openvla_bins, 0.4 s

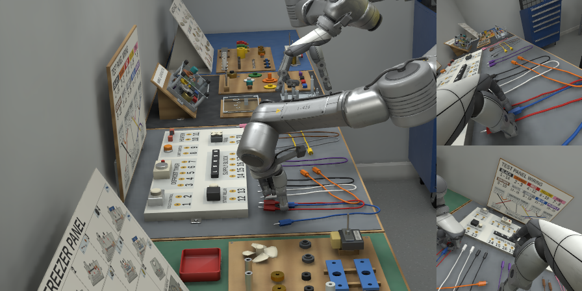R 213 -148 1820, 3 98 18, -99 1 13, 84, tips 9 -10 133, 20 112 135, 5 68 120, -16 75 126. L 156 141 1713, 31 89 34, 5 34 -94, 0, tips 18 -39 123, 19 -59 124, 7 -49 68, -11 -46 60. Base. Camera 734, -5 -94 -34

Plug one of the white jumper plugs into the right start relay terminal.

128 128 128 128 128 128 181 128 128 128 127 128 128 129 125 114 129 122 104 128 128 128 128 128 128 0 128 128 128 128 128 128 128 128 128 128 128 128 128 128 128
